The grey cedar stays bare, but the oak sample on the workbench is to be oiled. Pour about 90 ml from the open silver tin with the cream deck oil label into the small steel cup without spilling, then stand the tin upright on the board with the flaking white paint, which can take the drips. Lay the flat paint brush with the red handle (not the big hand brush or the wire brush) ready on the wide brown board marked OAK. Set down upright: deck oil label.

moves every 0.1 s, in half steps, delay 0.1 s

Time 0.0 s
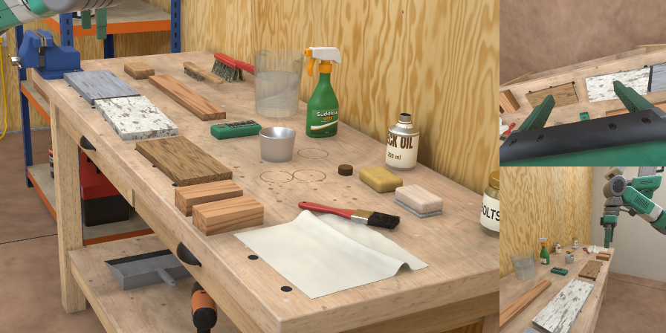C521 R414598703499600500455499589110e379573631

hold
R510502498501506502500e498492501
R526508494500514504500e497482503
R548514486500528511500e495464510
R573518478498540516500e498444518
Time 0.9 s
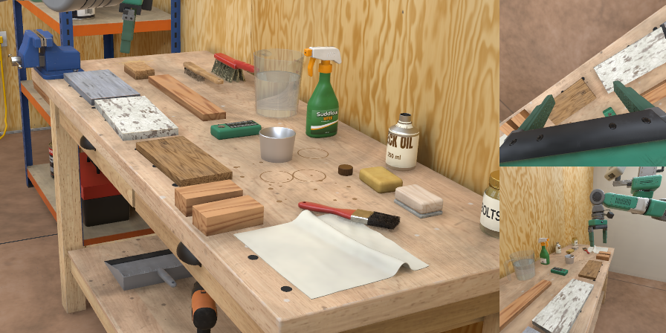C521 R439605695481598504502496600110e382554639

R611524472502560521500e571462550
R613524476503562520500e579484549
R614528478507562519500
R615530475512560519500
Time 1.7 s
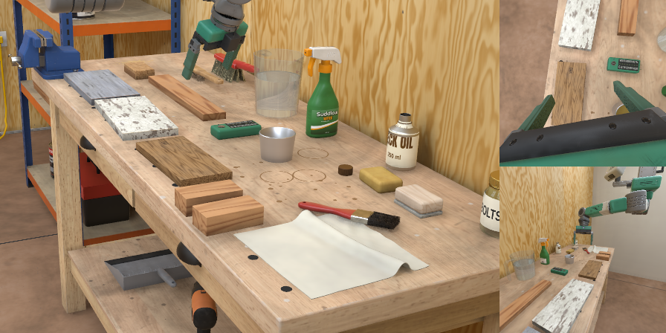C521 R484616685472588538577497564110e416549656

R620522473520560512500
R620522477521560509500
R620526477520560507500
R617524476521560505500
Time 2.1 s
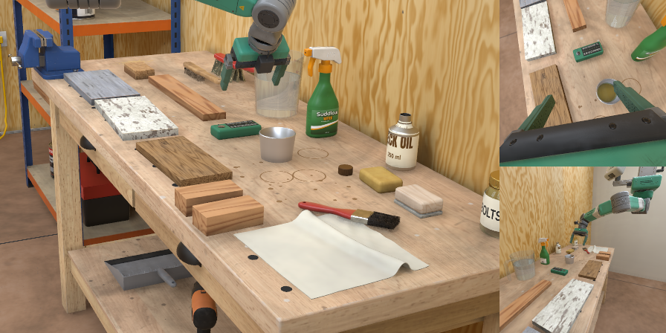C521 R508621680486580559596498526110e435549658

R622526472522562500500e569518497
R624526472523562498500
R623526470522562496500
R621520469521562494500
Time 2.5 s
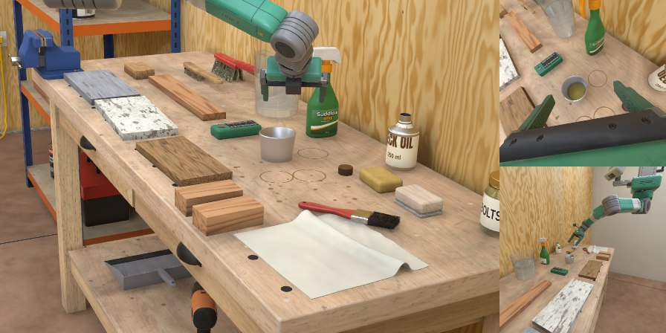C521 R533626674514569571599497483110e450552657

R621522470522562491500
R626524471522562490500
R628526470519560488500
R623524470519560488500
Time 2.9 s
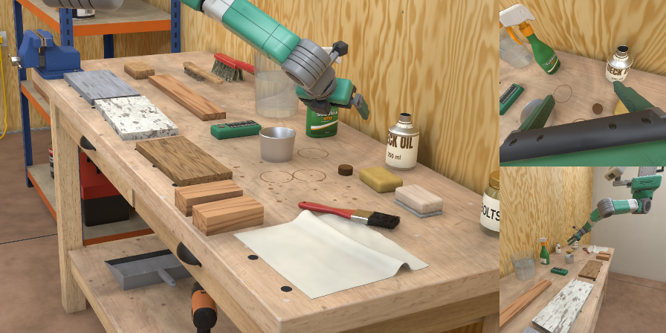C521 R558631668547557567583498444110e460556655

R605534483515548490500
R581550503508530493500
R551554517502514495500
R528544517501506497500
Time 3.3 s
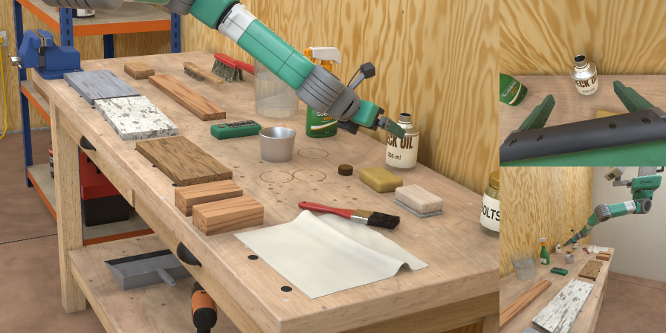C521 R576640667565550558567500425110e468564651

R511528513
R503512507
hold
R499500503
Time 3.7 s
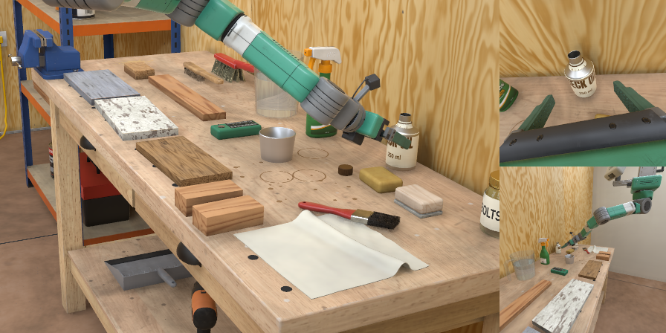C521 R578644668565550557566500425110e470566650

hold
R503502503
R511508511
R522516519
